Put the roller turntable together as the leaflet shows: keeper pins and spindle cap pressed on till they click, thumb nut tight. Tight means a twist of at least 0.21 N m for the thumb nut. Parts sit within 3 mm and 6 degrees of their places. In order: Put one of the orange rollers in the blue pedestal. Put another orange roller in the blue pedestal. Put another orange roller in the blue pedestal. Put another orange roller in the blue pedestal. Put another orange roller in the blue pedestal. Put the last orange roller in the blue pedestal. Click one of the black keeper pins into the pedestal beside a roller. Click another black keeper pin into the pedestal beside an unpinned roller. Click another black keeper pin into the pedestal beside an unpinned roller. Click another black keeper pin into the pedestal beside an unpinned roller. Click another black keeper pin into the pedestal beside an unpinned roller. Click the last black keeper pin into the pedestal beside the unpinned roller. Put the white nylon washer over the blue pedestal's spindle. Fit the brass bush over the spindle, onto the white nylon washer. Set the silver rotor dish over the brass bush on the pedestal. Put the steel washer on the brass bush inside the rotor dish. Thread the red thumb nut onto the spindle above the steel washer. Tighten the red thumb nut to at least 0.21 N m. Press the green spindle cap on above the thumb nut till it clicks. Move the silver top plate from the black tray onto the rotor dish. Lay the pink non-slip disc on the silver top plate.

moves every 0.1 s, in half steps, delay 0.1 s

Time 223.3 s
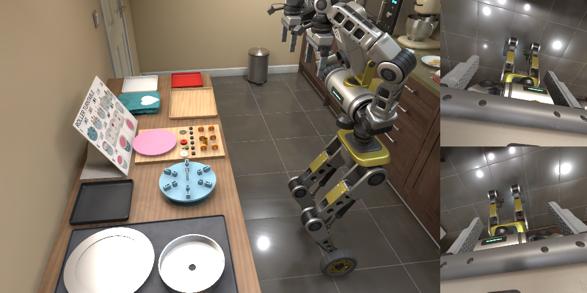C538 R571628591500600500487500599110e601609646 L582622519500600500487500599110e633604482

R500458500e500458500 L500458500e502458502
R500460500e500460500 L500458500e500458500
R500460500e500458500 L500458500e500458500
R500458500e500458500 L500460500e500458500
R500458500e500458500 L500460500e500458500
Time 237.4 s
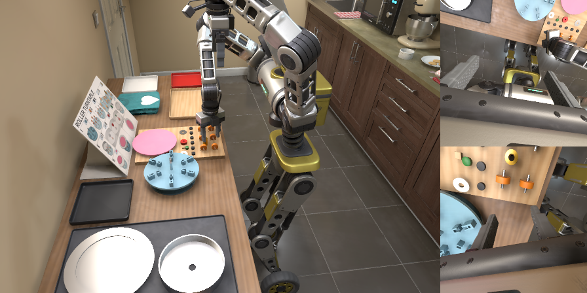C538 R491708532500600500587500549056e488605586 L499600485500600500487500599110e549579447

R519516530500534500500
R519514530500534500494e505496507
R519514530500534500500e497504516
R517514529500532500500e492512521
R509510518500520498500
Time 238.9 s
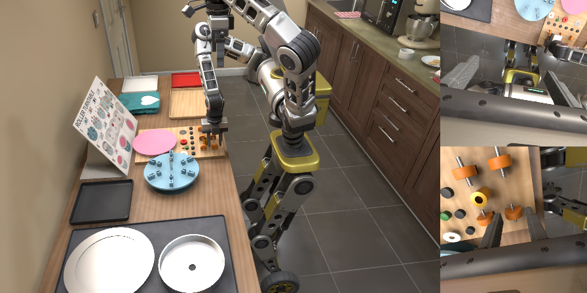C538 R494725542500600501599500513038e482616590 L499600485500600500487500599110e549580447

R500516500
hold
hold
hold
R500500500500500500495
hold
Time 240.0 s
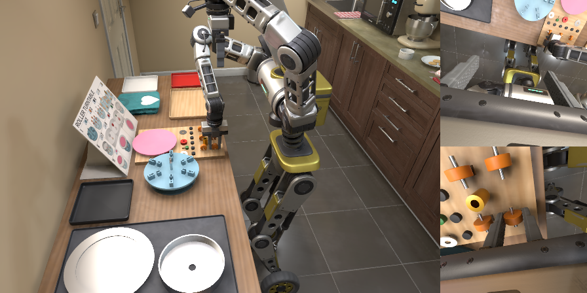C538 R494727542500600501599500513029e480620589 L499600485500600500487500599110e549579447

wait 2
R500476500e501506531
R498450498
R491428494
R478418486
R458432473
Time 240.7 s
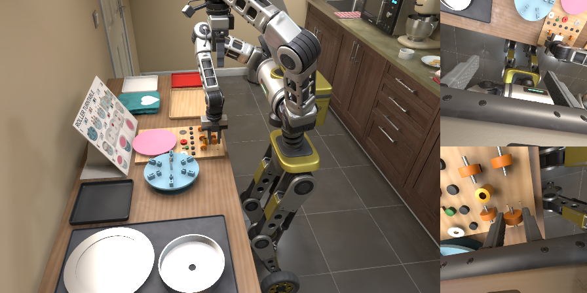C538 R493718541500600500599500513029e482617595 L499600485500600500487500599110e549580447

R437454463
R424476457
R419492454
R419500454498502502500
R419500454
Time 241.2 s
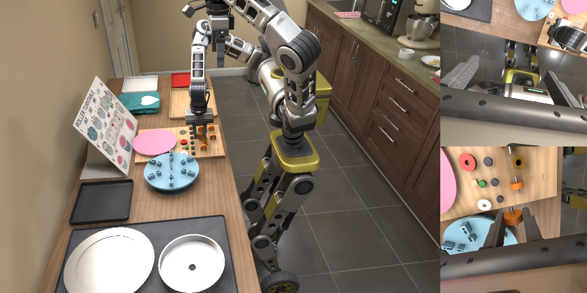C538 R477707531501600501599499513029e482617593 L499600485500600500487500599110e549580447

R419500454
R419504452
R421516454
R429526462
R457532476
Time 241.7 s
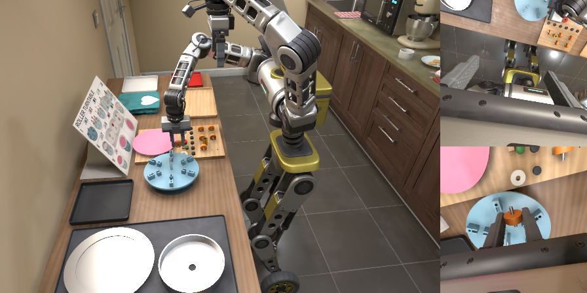C538 R453709517501600500599499512029e478629578 L499600485500600500487500599110e549580447

R485530491
R498518500
hold
R500502500
hold
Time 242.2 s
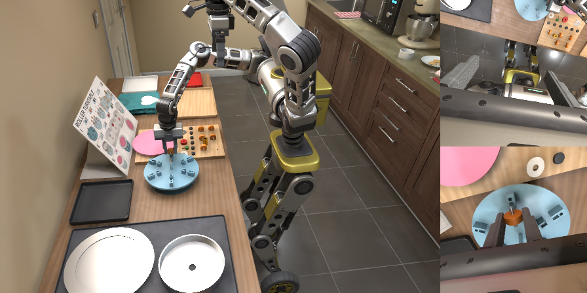C538 R450714515500600500599500512029e477632576 L499600485500600500487500599110e549580447

hold
R500502500
R500504500
R498508500
R500512500
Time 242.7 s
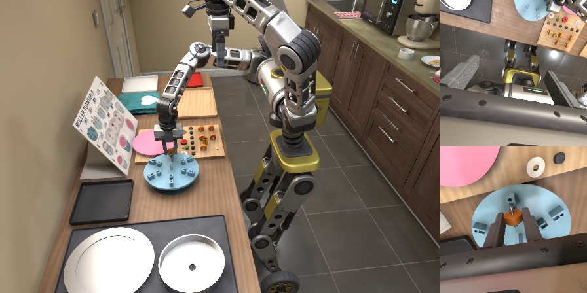C538 R449715515500600500599500512029e477633576 L499600485500600500487500599110e549580447

R500514498
R500516498
R500514500
R500512500
R500510500
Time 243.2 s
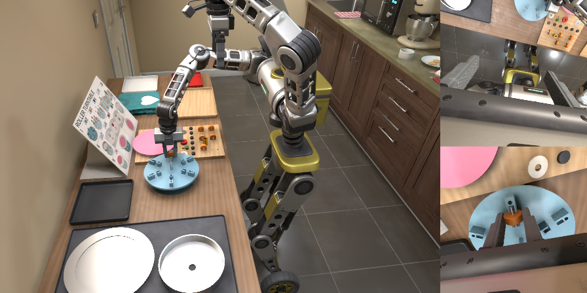C538 R449718515500600500599500512029e477635575 L499600485500600500487500599110e549580447

hold
hold
R500500500500500500514
R500500500500500500509
hold
R500500500
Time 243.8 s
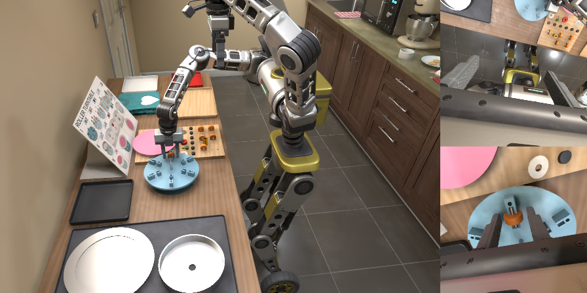C538 R449719515500600500599500512039e477636575 L499600485500600500487500599110e549580447

hold
hold
R500476500e504480501
R504454503
R519448519
R536456541
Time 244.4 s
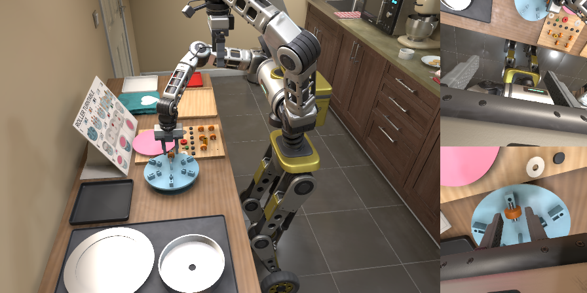C538 R450713515499600500599501512038e478632576 L499600485500600500487500599110e549580447

R551474557
R560492565
R566500566
R566500566
R564498568e520472562
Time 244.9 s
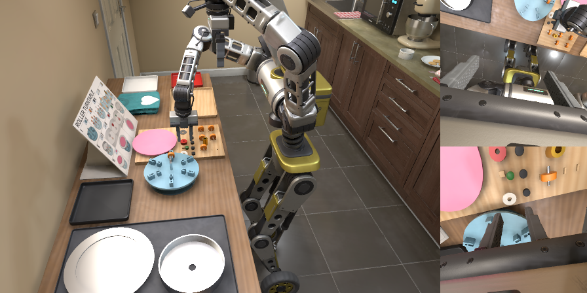C538 R467708533499600500599501512038e481620596 L499600485500600500487500599110e549580447

R563498570
R564498568
R564500568
R562504567e526508571
R560512563e522534575
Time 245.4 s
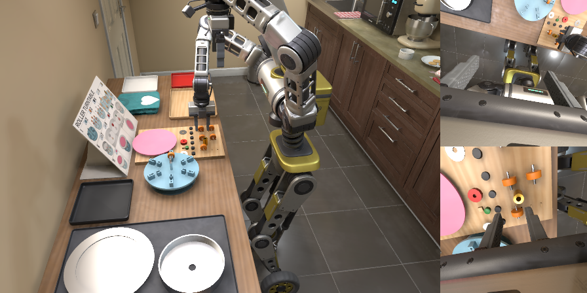C538 R482708550499600499599501512038e487616611 L499600485500600500487500599110e550579447

R548540549e507556556
R533562532e494572535
R517556517e491564519
R505534505
R500514500
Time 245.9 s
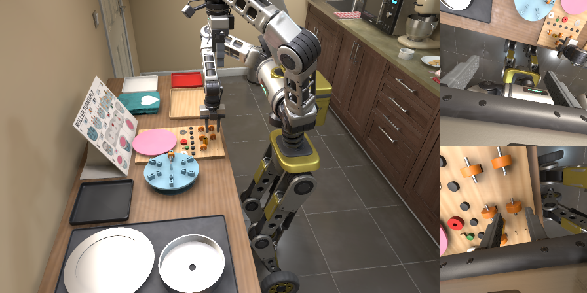C538 R492719560500600500599500512038e488630624 L498600485500600500487500599110e550579447

hold
hold
hold
R498516500500498500500
R500530500
R502536502e495538503
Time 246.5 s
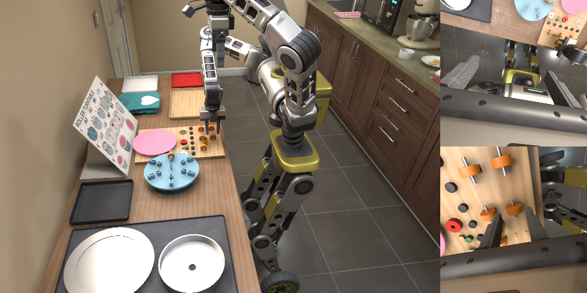C538 R491722560500600500599500513038e486633623 L499600485500600500487500599110e550579447

R502532502500500498500e498546510
R502520502
hold
hold
hold
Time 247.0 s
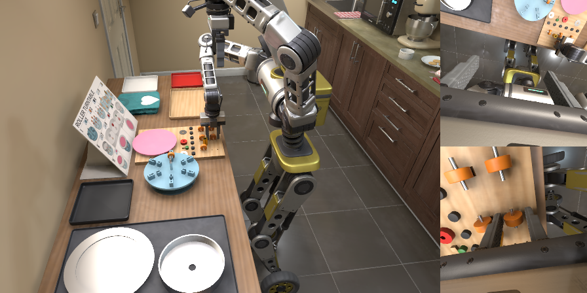C538 R492728561501600500599499513038e486639624 L499600485500600500487500599110e549580447

R500500500500500500495
hold
R500500500500500500495
hold
R500500500500500500495
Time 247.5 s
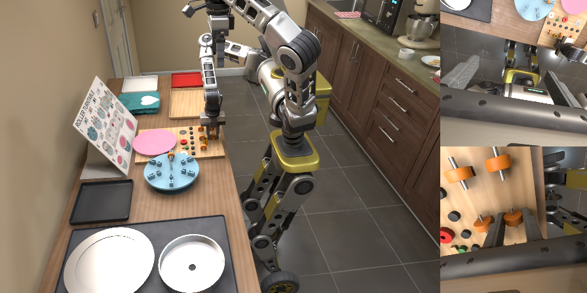C538 R492728560501600500599499513030e486639624 L499600485500600500487500599110e549580447

hold
R500500500500500500495
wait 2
R500476500
R500450500500502500500
R499432496500514500500
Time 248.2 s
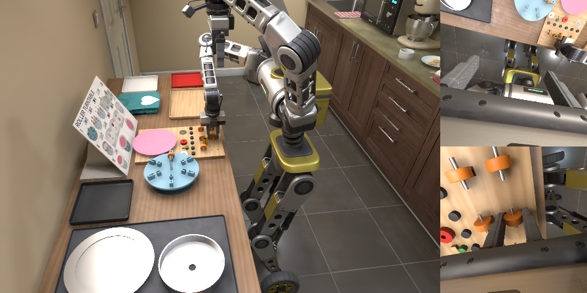C538 R492726560501600500599499513029e487638625 L498600485500600500487500599110e549580447

R494426489500528500500
R483434471500534500500
R474448453500534500500
R468468438502534500500
R465486431500536500500e467484430
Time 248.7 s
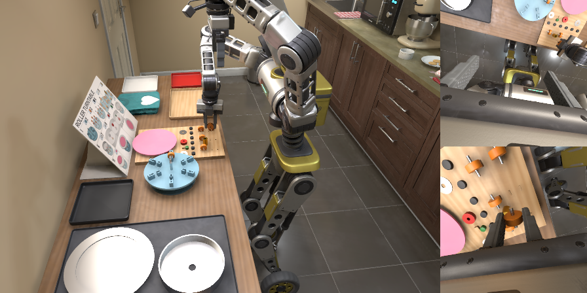C538 R488707553500600500599500486029e485629619 L499600485500600500487500599110e549580447

R463496429500536500500
R463498431500534500500
R463500431498534500500
R461500428498534502500
R461500428500534502500
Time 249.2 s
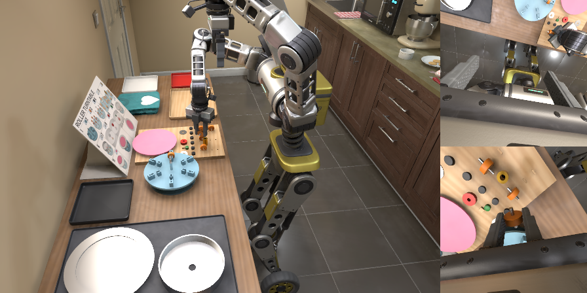C538 R478706533501600500589499454029e479629600 L499600485500600500487500599110e550579447

R462498427500534502500
R460500428500534500500
R461504430500534500500
R468518438498534502500
R479532448498532502500
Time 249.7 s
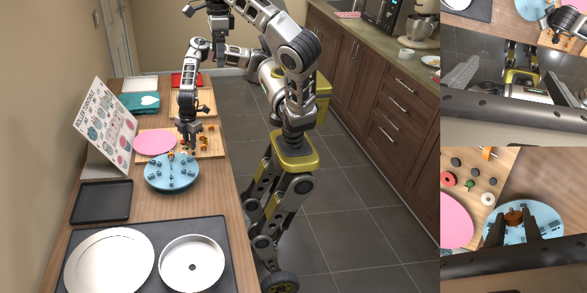C538 R468707516501600501572500430029e477631584 L499600485500600500487500599110e550579447

R489538470500520502500
R497534491
R500520500
hold
R500500500
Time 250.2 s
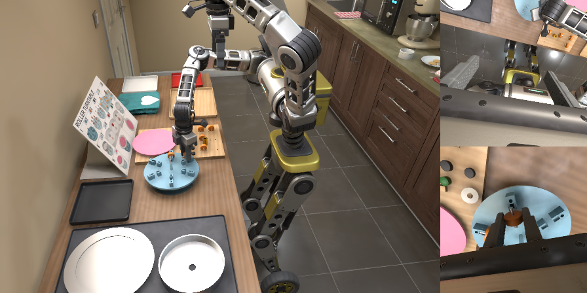C538 R466715508500600500560500420029e477636576 L499600485500600500487500599110e550579447

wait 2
R500502500
hold
R500506498
R500510498500502500500
R500512500
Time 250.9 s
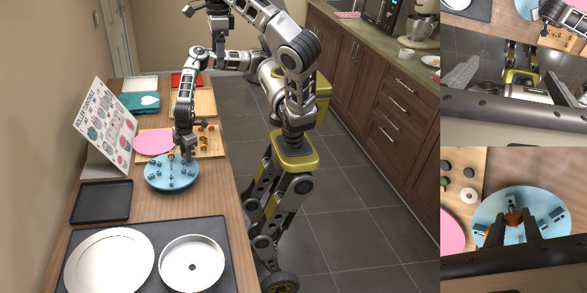C538 R466715508500600500560500420029e477637575 L499600485500600500487500599110e550579447

R498510500
hold
R500502500
hold
hold
R500502502
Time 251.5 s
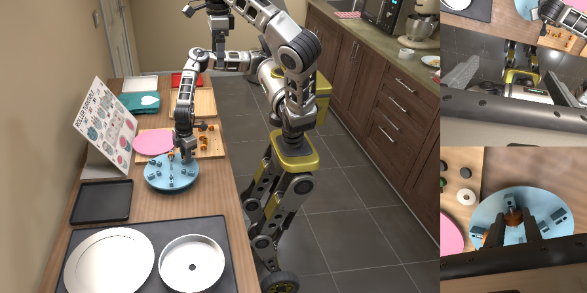C538 R466717508500600500560500420029e477638575 L499600485500600500487500599110e550579447

R502504502
R502508502e500498498
R500510500
hold
hold
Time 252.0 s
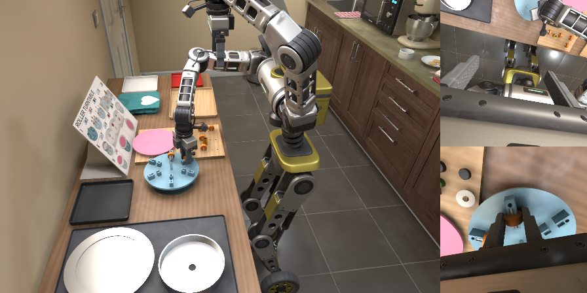C538 R466719508500600500560500420029e477638575 L499600485500600500487500599110e550579447

R500500500
hold
R500500500500498500514
R500500500500498500509
hold
hold
